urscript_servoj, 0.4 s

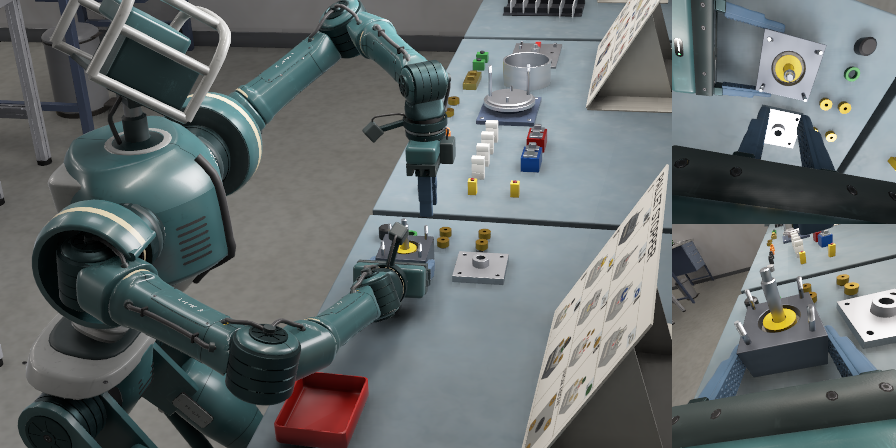R joints 82 25 -101 103 -34 13 -69, 398 143 26, -4 96 -29, 100 4 0, 84. L joints -52 140 67 102 118 -87 58, 438 179 126, 1 0 -100, -5 100 0, 32. Torso joints 279. Base. Camera 796 -1417 943, -27 84 -46, 96 27 -7
servoj([1.4376, 0.4323, -1.7591, 1.8014, -0.6016, 0.2249, -1.1998]) # right
rq_move(61) # right
servoj([-0.9126, 2.4369, 1.1630, 1.7847, 2.0527, -1.5157, 1.0114]) # left
rq_move(180) # left
set_torso([0.279])
set_base([0.000, 0.000, 0.0000])

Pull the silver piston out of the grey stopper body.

servoj([1.4371, 0.4329, -1.7590, 1.8024, -0.6012, 0.2244, -1.1994]) # right
rq_move(84) # right
servoj([-0.8850, 2.3799, 1.1498, 1.9604, 2.0468, -1.4704, 1.1170]) # left
set_base([0.000, 0.000, -0.0001])
